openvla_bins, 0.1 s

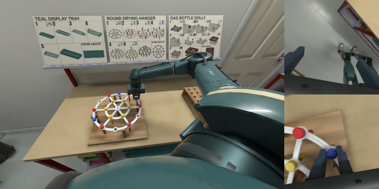R -42 21 685, -3 59 80, 99 -8 9, 22. L -545 205 147, 0 75 67, 79 -40 45, 110. Base. Head -37 42. Camera 1412, 0 -75 -67

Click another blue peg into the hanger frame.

128 128 128 128 128 128 73 128 128 128 128 128 128 255 128 128 128 128 128
